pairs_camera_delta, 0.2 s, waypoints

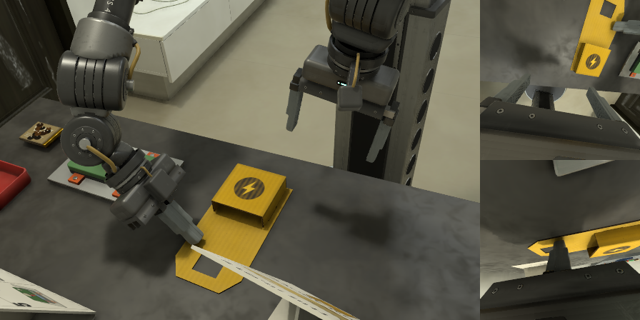R -72 114 708, 65 71 26, 44 -64 64, 0. L 130 -34 653, -7 68 73, -89 -37 27, 110. Base. Camera 570, -10 -74 -67

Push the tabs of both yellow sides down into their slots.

R: position x=+1 y=+6 z=+7 rotation rx=+0.6 ry=-1.0 rz=+0.7 | L: position x=-2 y=+2 z=+0 rotation rx=+0.1 ry=+0.5 rz=-0.5 | base forward=+0 left=+0 turn_left=+0.1
